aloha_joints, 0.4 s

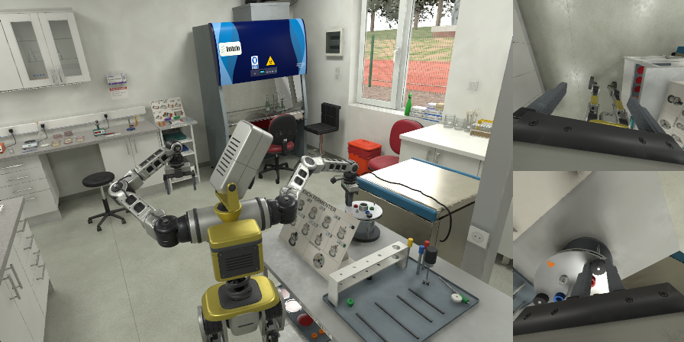R joints 106 33 113 53 59 74 17, 354 -671 163, 1 0 -100, 100 -10 1, 25. L joints 107 39 -74 98 -71 114 -115, 407 165 373, 0 0 -100, 0 -100 0, 110. Torso joints 487. Base. Camera -981 108 1004, 90 -20 -39, -24 -97 -7
[1.875, 0.679, -1.292, 1.715, -1.243, 1.988, -2.000, 1.00, 1.853, 0.577, 1.970, 0.926, 1.037, 1.297, 0.290, 0.22, 0.487, 0.000, 0.000, 0.000]

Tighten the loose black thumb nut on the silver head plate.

[1.876, 0.680, -1.291, 1.716, -1.241, 1.988, -1.999, 1.00, 1.787, 0.554, 1.884, 0.929, 1.161, 1.349, 1.207, 0.20, 0.487, 0.000, 0.000, 0.000]
